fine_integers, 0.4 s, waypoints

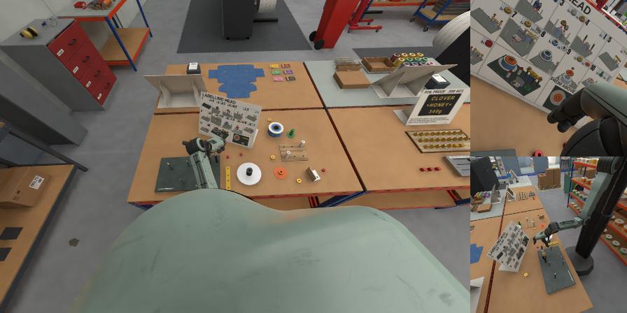R 596 -147 134, -1 -1 -100, 50 -87 1, 115, tips 19 -12 148, 30 125 149, 8 124 150, -13 48 80. Base. Head -26 59. Camera 90 -30 943, 45 -23 -86, -45 -89 0
59564,-14653,13382,30277,8101,-119,11520,1911,-1250,14762,3038,12526,14920,842,12405,15004,-1341,4846,7950,0,0,0,-4625,10383

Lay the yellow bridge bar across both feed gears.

58674,-14691,14578,30474,7335,-123,9033,1897,80,14929,3070,11251,15041,835,10579,15005,-1339,4847,7962,0,2,0,-4625,10383
